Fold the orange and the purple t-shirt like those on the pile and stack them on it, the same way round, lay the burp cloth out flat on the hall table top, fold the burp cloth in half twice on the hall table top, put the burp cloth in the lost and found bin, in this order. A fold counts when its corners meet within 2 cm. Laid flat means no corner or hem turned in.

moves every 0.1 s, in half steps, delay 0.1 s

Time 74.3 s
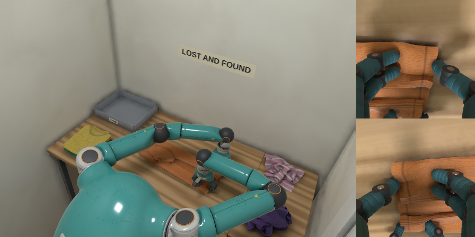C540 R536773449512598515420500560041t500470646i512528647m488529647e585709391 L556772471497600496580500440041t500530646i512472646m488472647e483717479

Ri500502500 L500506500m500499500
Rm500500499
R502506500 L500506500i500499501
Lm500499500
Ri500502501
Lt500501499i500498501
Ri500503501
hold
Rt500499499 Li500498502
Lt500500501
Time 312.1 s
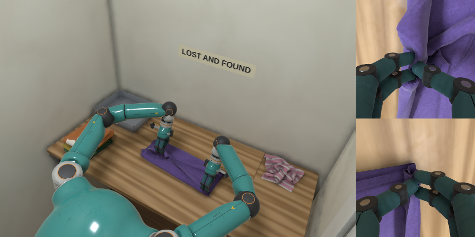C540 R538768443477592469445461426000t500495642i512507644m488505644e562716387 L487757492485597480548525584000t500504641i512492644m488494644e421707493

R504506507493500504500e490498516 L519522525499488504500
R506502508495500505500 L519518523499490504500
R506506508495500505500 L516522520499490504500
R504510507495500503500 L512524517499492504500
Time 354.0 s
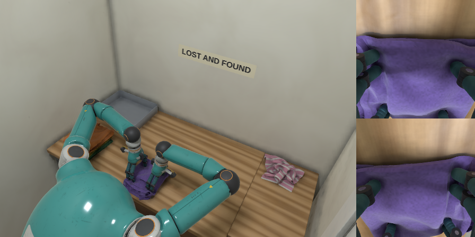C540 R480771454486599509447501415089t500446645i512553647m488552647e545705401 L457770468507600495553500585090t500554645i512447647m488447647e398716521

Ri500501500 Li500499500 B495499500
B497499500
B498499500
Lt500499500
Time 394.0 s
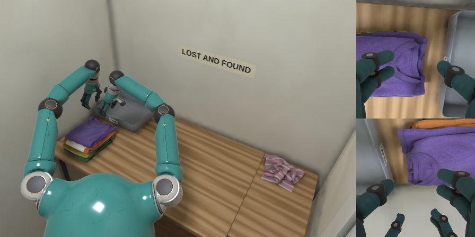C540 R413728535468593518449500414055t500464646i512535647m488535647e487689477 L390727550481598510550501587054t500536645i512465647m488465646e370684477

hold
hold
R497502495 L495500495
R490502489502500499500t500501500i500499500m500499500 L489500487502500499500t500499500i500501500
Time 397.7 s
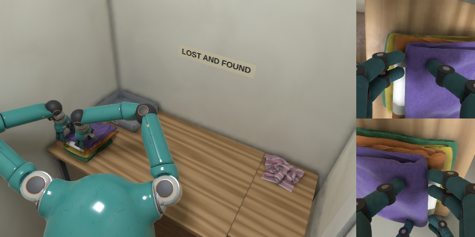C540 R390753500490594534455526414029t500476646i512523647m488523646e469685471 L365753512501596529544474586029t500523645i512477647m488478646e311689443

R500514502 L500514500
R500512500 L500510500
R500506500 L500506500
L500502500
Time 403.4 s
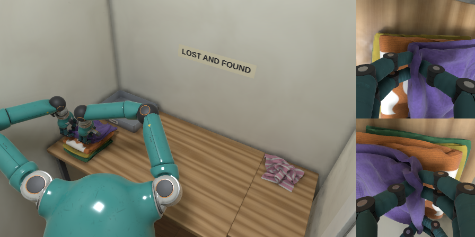C540 R392751505489594532455524414001t500492642i512510645m488510645e471685472 L368751517500596528545475586003t500510644i512490645m488490645e315688447

hold
hold
R501496502 L501496502498498501500
R503490505500500502500 L502490507
R506484510498500501500 L505484512498500501500
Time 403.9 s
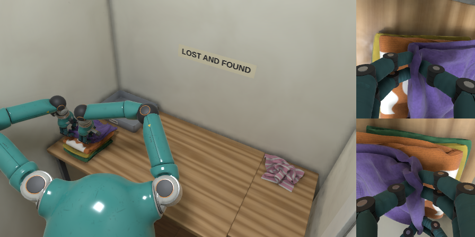C540 R392750505489594532455524414001t500492642i512510645m488510645e472685472 L368750517499596527544476587003t500510644i512490645m488490645e316687448

R507480512496500501500 L507480514496500501500
R506478516495500503500i500480490 L508478516496500501500
R508474518495500503500 L510476519495500503500
R508470516495500503500 L508472516495500503500
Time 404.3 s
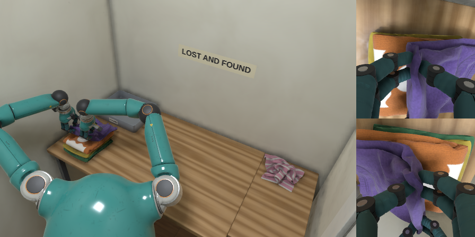C540 R394746508488595529455521413001t500492642i512510645m488510645e473685473 L369746520498597524545479587003t500510644i512490645m488490645e319686451

R508468516495500503500 L507468512495500503500
R507468514 L506468510
R507468512498500501500 L507470512498500501500
R507470512498500501500 L505472512498500501500e522480510
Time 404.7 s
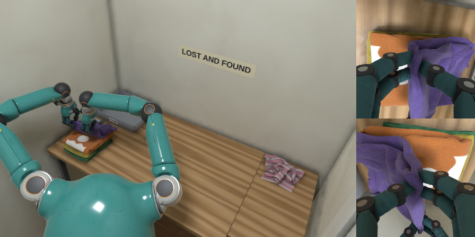C540 R395738512486596526455517412001t500492642i512510645m488510645e475684473 L371738523497598521545483588003t500510644i512490645m488490645e324683455

R505470514498502501500 L505470512498500501500e520484509
R504470509498500501500e496488493 L504468509498500501500e517488508
R501470502498500501500 L501470506498500501500
R498474493500500500500 L496472493500500500500
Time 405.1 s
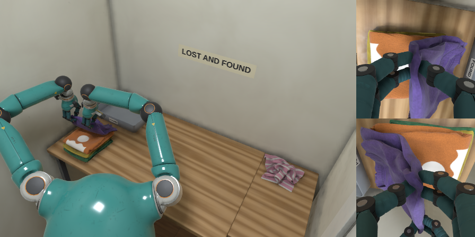C540 R397732514485596524454514412001t500492642i512510645m488510645e475682472 L372731525496598519545485588003t500510644i512490645m488490645e328680456

R490480481505500497500 L490480481504500499500
R486488472507500496500 L486488474507500498500
R487496468507500496500 L487496470507500496500e463520475
R486500472507500496500 L488502472507498496500
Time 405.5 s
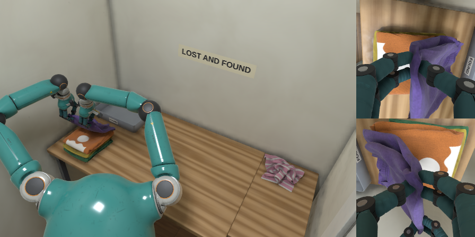C540 R394729508487595528455519413001t500492642i512510645m488510645e473678469 L370728520498597523545481587003t500510644i512490645m488490645e322681451

R487502476507500498500 L487506478507498496500
R490502481507500498500 L492504484505500497500
R495504488 L495502488502500499500
hold
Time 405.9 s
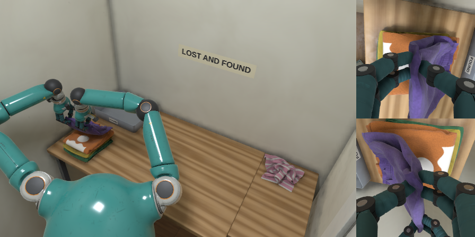C540 R392729504489594532455524414001t500492642i512510645m488510645e471677468 L368729516500596527544476587003t500510644i512490645m488490645e317683447

hold
hold
hold
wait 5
R499504498 L498504500
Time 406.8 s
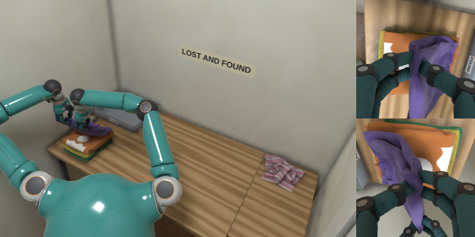C540 R392730504489594532455524414001t500492642i512510645m488510645e471677468 L367729516500596527544476587003t500510644i512490645m488490645e317684447

R499510498 L499510498502500500500
R499516498502500499500 L497516495
R499522498e496500499 L495520495
R497526495 L495524495500500498500
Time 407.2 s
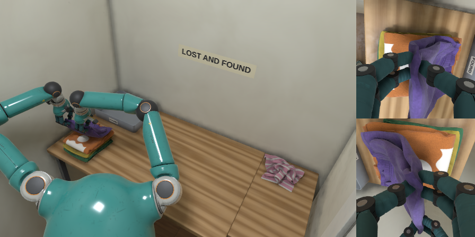C540 R391733504490594533455525414001t500492642i512510645m488510645e471677468 L367732516499596528544476586003t500510644i512490645m488490645e315685446

R499528494 L496526493502500499500
R498528493502500499500 L496528491502500499500
R496528491 L496530491502500499500
R494528490504500499500 L494530490502500499500
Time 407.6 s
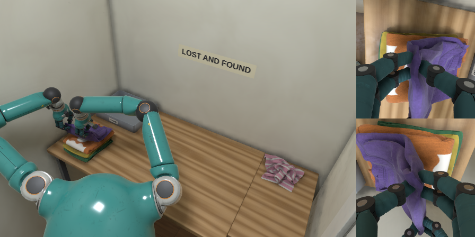C540 R391739502490594534456526414001t500492642i512510645m488510645e470679469 L366739514501596529544474586003t500510644i512490645m488490645e313687444

R495528488504500499500 L495530486505500497500
R495528486505500497500 L495526486
R494528484 L493524486502500499500
R494526484502500499500e485498494 L491526486504500499500
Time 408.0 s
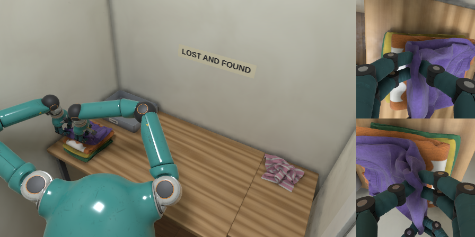C540 R389745499492593537456530415001t500492642i512510645m488510645e468681469 L365744511502595532544471585003t500510644i512490645m488490645e310690440

R493528486504500499500e487498495 L494526484505500497500
R493526486504500499500 L494526484
R492526484502500499500 L493526486502500499500
R493524488502500499500 L492524490502500499500
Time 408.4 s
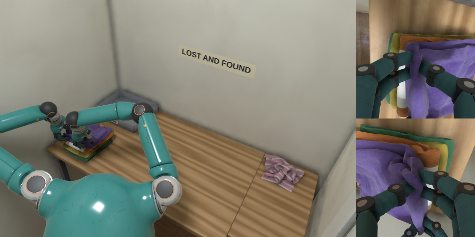C540 R388750497492592539456532416001t500492642i512510645m488510644e466680468 L363750508503594534543468584003t500510644i512490645m488490645e307692437

R494520490502500499500 L494520490502500499500
R496516493502500499500 L496514491502500499500
R497512495 L498510493
R499506498
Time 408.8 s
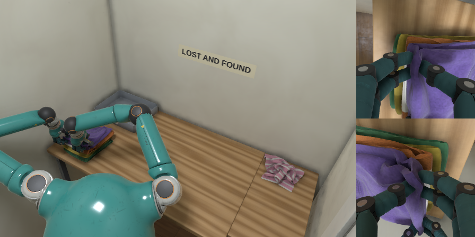C540 R387755495493591541457534417001t500492642i512510645m488510644e463682468 L362754506504593536543466584003t500510644i512490645m488490645e305694434

hold
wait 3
R500500500
R500500498t500520488i500481491m500483492 L499502498t500478488i500517492m500517492
R499500498498500500500t500519490i500482492m500484493 L497500497t500481491i500515494m500514494
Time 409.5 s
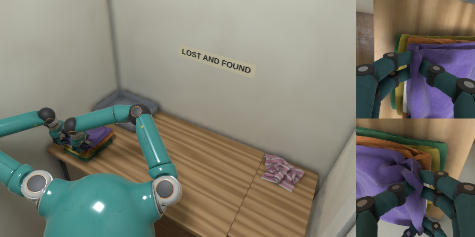C540 R387755494493591540457534416001t500492642i512510645m488510644e463682468 L362754506504593536543466584003t500510644i512490645m488490645e305694434

R495498495496500501500t500517491i500485493m500486494 L495500495496500501500t500483492i500513495m500513495
R494498490493500504500t500506497i500494497m500495498 L496500491493500504500t500493497i500504498m500504498
R495498486490500506500t500490502i500508501m500508501 L497498489490500506500t500507500i500493500m500493500
R494498484488500505500t500483503i500514501m500514501 L495498486488500505500t500514501i500486501m500486501
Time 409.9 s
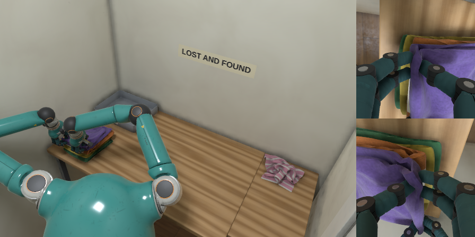C540 R386755493492593537456530415003t500491642i512511645m488511645e463683468 L361754504502595532544470585005t500511644i512489646m488489646e305694434

R492496482488500507500i500512502m500513502 L493498486486500507500t500511501i500490501m500489501
R492494482486500507500t500487502i500511501m500511501 L494496484486500507500t500513501i500489501m500488501
R493490486484500506500m500507501 L495490486486500507500t500507500m500493500
R495484495486500507500t500496500 L498484493486500507500t500505500i500495500m500495500
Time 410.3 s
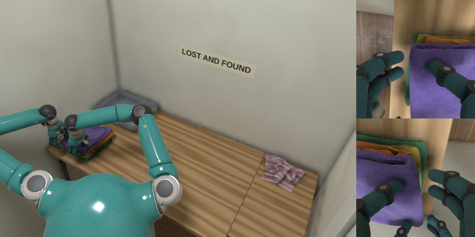C540 R384753488486596526455517413037t500472646i512526647m488526647e466685470 L360753500497598521545482587036t500527645i512475647m488474647e307693436

R500478500490500506500i500502500m500502500 L499478498490500506500i500497500
R501472502495500503500e509488496 L500472498493500502500e511484507
R503470505t500501500e502482492 L501468502i500499500
R502470509 L502468507i500501500
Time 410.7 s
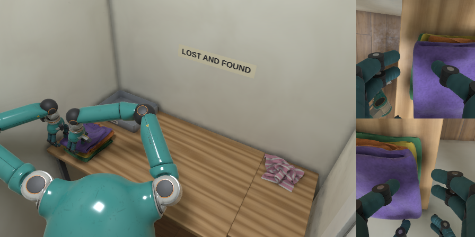C540 R384748489484596521454512412040t500471645i512528647m488528647e468683470 L360747500495599516545488588040t500529645i512472647m488472646e309690438

R505474514t500502500i500498500m500498500 L503474513502500500500t500498500i500502500m500502500
R508480516502500499500t500501500i500499500m500499500 L510480519t500494499i500505499m500505499
R511484521t500502500i500498500m500498500 L513482524504500499500t500498500i500502500m500502500
R513486524504500499500t500501500i500499500m500499500 L512484526i500499500
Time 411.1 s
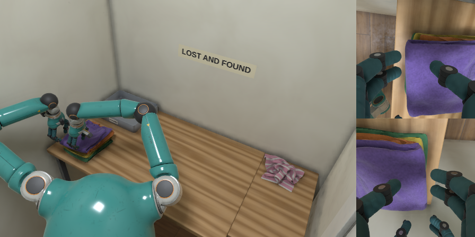C540 R386743492484596523454513412037t500473645i512527647m488527647e469682470 L361742504495598518546487588033t500525645i512475646m488475646e311688441

R512490526505500497500t500502500i500498500m500498500 L510488525504500499500i500499501
R512490526t500500501i500499500m500499500 L512490526505500497500
R514492526502500499500t500501500m500499500 L512492526t500498500i500502500m500501500
R516496528504500499500 L512496528505500497500t500499500i500501499
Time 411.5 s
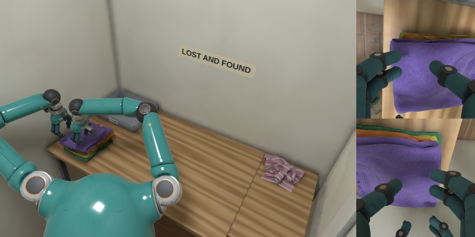C540 R388741497486596525454516412034t500474646i512525647m488525647e470681470 L364740509496598520545484588035t500526645i512474647m488475646e313687443

R516498528505500497500i500499500m500499500 L514500528t500498500i500503499
R512498528505500497500 L516502528505500497500t500500501i500501500
R512500528507500498500m500499500 L518502527507500498500t500499500i500501500m500501500
R514502528507500498500e502494499 L514500526507498498500t500501500
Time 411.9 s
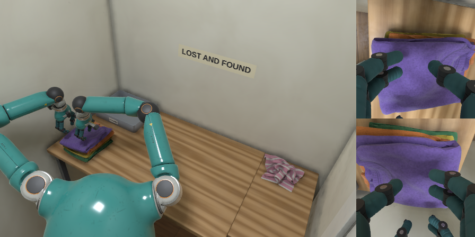C540 R392740504488595529455520413033t500475645i512524647m488524647e472682471 L367740516498597524545479587032t500525646i512476646m488476646e316686448

R514504526507500498500t500502500i500498500m500498500 L514502526507500498500t500499500
R512502526507500498500t500501500i500499500m500499500 L514504526507500498500
R512504526505500497500 L512504526505500497500
R513504524503500497500 L511504523505500497500
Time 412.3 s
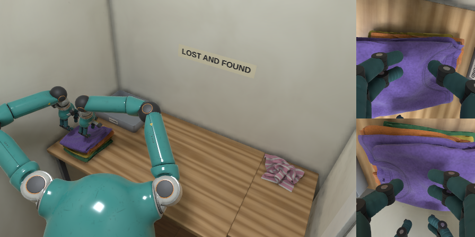C540 R395741510489594533456525414031t500476645i512523647m488523647e473682471 L371740522500596528544475586031t500524646i512476646m488476646e319686451

R512504519503500497500 L510502519m500501500
R507504512504500499500 L507502514502500499500
R504502507 L502502509
hold
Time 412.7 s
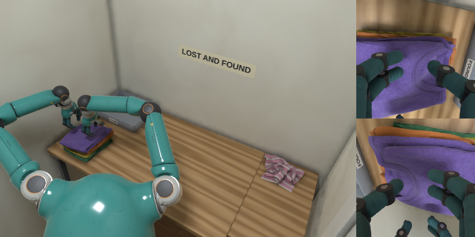C540 R397742513491593535456528415031t500476645i512523647m488523647e474682472 L372741525501596530544473586030t500524646i512476646m488477646e320687453

hold
hold
R501500504 L503500503
R504500509500502500500 L506500510
R507502514 L507502514
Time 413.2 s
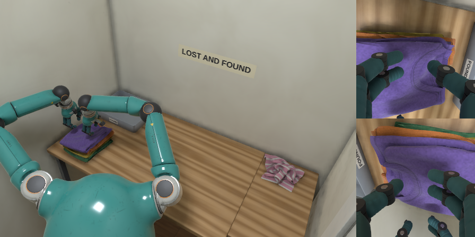C540 R397742514491593535455528415031t500476645i512523647m488523647e474683472 L373741526501595530544473586030t500524646i512476646m488477646e321687454

R509502521499500498500 L510504519500502498500
R510504525499500498500 L513506524e515496514
R512508526 L513510524500502498500
R514514526500502498500 L513512524499502498500
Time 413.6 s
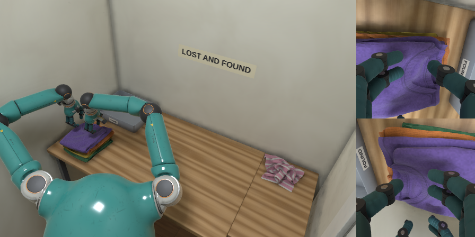C540 R399743519492594534455527415031t500476645i512523647m488523647e474685473 L375742531503595530545472585030t500524646i512476646m488477646e324686457

R512516526 L513516524
R509518523499502498500 L513518524
R509522521 L511520521500502498500
R510526517 L508524516
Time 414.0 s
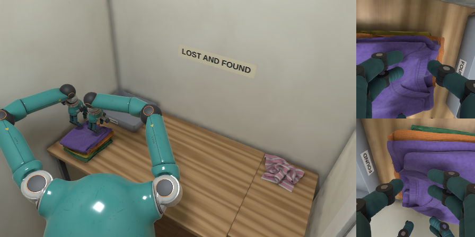C540 R402746524494594534455527415031t500476645i512523647m488523647e474687474 L378745535504596529545473585030t500524646i512476646m488477646e327687460

R509528514500502500500e499508504 L505526512
R506526510e497508503 L504526507
R503522505 L503524503
R502520500 L502520500
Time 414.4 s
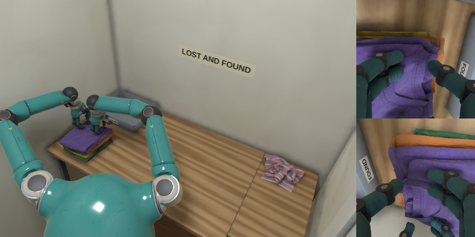C540 R403752526494594534454527416031t500476645i512523647m488523647e475691476 L379751537505596529545472585030t500524646i512476646m488477646e328690463

R500514500 L500514502
L500508502
R500502500
hold
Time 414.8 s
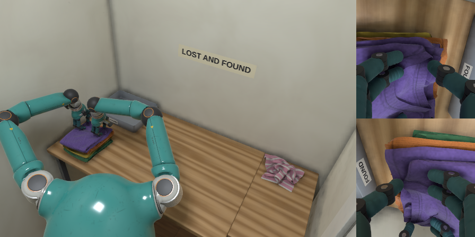C540 R403754526494594534454527416031t500476645i512523647m488523647e475691476 L379753538505596529545472585030t500524646i512476646m488477646e328691463

hold
L500500502
R501500502i500499500
R503502505 L503500505
R504502507 L504500507
R504500509 L504500509
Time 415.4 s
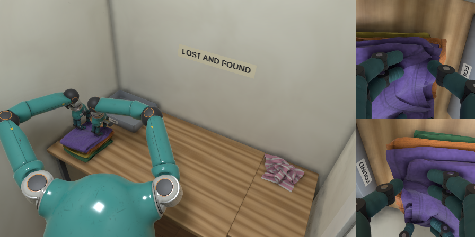C540 R404755527494594534454527416030t500476645i512523647m488523647e475692476 L380753539505596529545472585030t500524646i512476646m488477646e329691464

R505500512 L503502511
R506500510 L505502512
R505500512 L507500512
R505500512 L507498512
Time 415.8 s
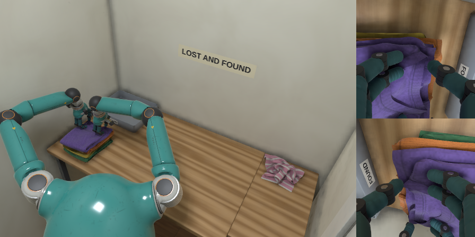C540 R405754530494594534454527416030t500476645i512523647m488523647e475693476 L381754541505596529545472585030t500524646i512476646m488477646e331692466

R505502512 L505500512
R505500512 L504500509
R504498509i500501500 L504500507
R503498505 L503500505
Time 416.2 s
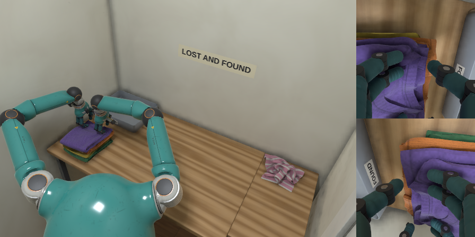C540 R406754532494594534454527416030t500476645i512523647m488523647e475693477 L382754543505596529545472585030t500524646i512476646m488477646e333692467

R503500503 L503500503
L501500502
hold
hold
hold
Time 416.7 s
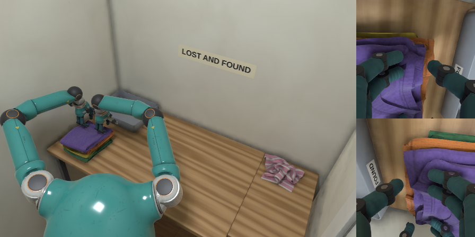C540 R407754532494594534454527416031t500476645i512523647m488523647e476694477 L382754544505596529545472585030t500524646i512476646m488477646e333692468

R500502500 L500502500
R500506502 L500504500
R500508502 L502506500
R500508502 L501508502
R501504502i500499500 L503506505
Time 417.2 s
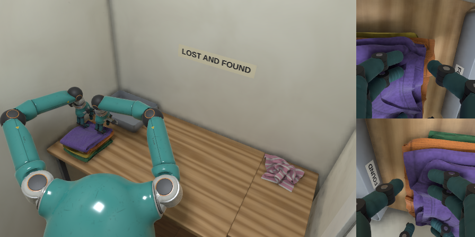C540 R407756533494594534454527416031t500476645i512523647m488523647e476694477 L382755544505596529545472585030t500524646i512476646m488477646e334693468

R503502505 L502504509e509496504
R506500510 L502502509i500501500
R505500512 L502500509
R504500509 L504498509
